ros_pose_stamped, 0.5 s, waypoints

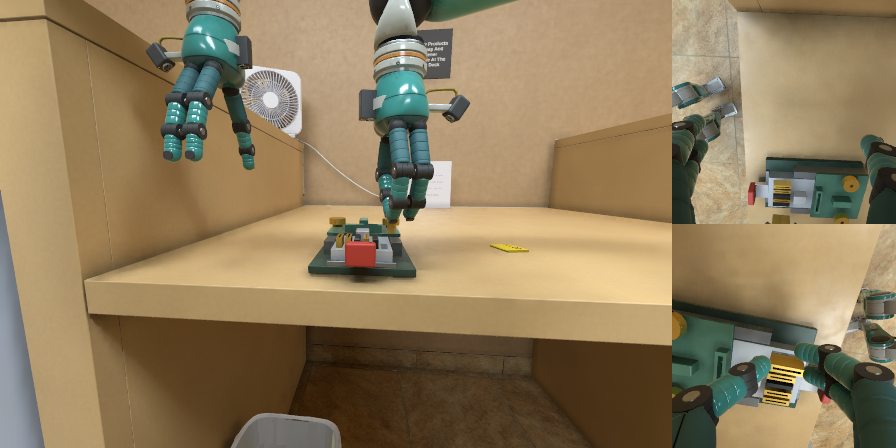R 477 -203 937, 0 0 -100, -98 18 0, 23, tips 0 -20 145, 12 17 146, -12 24 147. L 561 -3 1001, 0 0 -100, 90 -43 0, 126, tips 0 75 145, 12 -74 147, -12 -74 147. Head -18 8. Camera 183 -29 963, 94 -31 -14, -31 -95 0
right_pose: {position: {x: 0.4769, y: -0.2027, z: 0.9369}, orientation: {x: 0.639, y: -0.769, z: -0.001, w: 0.002}}
right_gripper: {position: 0.0228}
right_thumb: {thumb_x: 0.0000, thumb_y: -0.0198, thumb_z: 0.1454}
right_index: {index_x: 0.0115, index_y: 0.0167, index_z: 0.1456}
right_middle: {middle_x: -0.0115, middle_y: 0.0236, middle_z: 0.1469}
left_pose: {position: {x: 0.5611, y: -0.0033, z: 1.0010}, orientation: {x: 0.845, y: 0.536, z: -0.002, w: 0.000}}
left_gripper: {position: 0.1261}
left_thumb: {thumb_x: 0.0000, thumb_y: 0.0751, thumb_z: 0.1454}
left_index: {index_x: 0.0115, index_y: -0.0741, index_z: 0.1465}
left_middle: {middle_x: -0.0115, middle_y: -0.0741, middle_z: 0.1465}
head: {pan: -0.319, tilt: 0.141}

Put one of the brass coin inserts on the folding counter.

right_pose: {position: {x: 0.4511, y: -0.3456, z: 0.9251}, orientation: {x: 0.639, y: -0.769, z: -0.001, w: 0.002}}
right_gripper: {position: 0.0081}
right_thumb: {thumb_x: 0.0000, thumb_y: -0.0139, thumb_z: 0.1436}
right_index: {index_x: 0.0115, index_y: 0.0165, index_z: 0.1456}
right_middle: {middle_x: -0.0115, middle_y: 0.0160, middle_z: 0.1449}
left_pose: {position: {x: 0.5611, y: -0.0035, z: 1.0013}, orientation: {x: 0.845, y: 0.536, z: -0.002, w: 0.000}}
